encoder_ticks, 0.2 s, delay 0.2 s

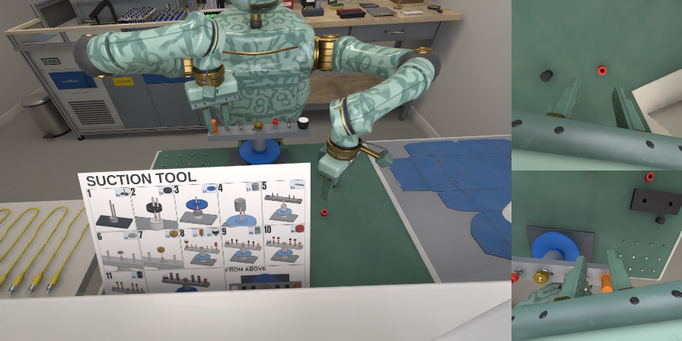R joints 128 32 -87 109 -108 122 18, 453 -109 222, 0 -1 -100, 33 -94 0, 30. L joints 116 33 -97 88 -115 108 -113, 578 170 107, -1 -1 -100, 73 -68 0, 46. Torso joints 194. Base. Camera 986 -5 577, -72 -2 -70, 2 100 -5
3503,2409,1062,3285,814,3432,2251,30,3366,2427,942,3053,739,3272,765,46,194,0,0,2048

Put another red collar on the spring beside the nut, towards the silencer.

3450,2537,1021,3280,736,3422,2459,30,3301,2413,940,3043,711,3210,839,46,194,0,0,2048
